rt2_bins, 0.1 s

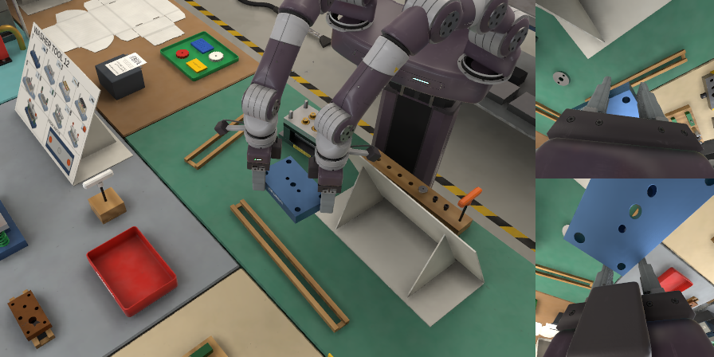R 581 -116 1064, -1 -2 -100, 86 50 -2, 47. L 546 43 1062, -1 1 -100, 86 51 -1, 47. Base. Camera 1253 380 1974, -55 -39 -74, -58 82 0

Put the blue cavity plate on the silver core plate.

0 128 128 128 128 128 128 137 128 128 128 128 128 128 135 126 125 128
